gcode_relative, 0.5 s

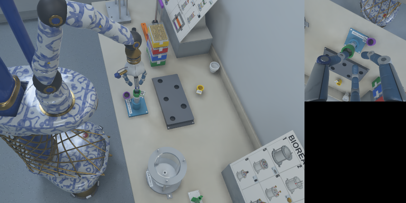R 411 96 960, 8 -16 -98, -21 96 -17, 36, tips 0 -27 147, 22 13 147, -23 13 147. Base. Camera 459 -632 2013, 3 52 -85, 100 5 6

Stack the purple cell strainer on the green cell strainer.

G91 G1 X-1.4 Y3.2 Z1.4 A0.0 B0.0 C0.0 S36.2
